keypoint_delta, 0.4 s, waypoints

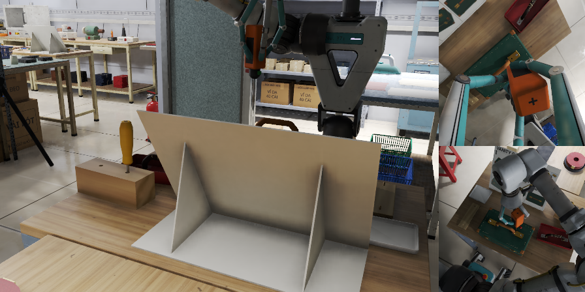R 107 114 1037, -7 99 8, 7 -8 99, 31, tips 0 -11 195, 27 -13 194, -4 25 196. Camera 1222, 0 32 95, 100 -1 0

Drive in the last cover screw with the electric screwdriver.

R635505441501500515499502487t502517493i463507491m516469489
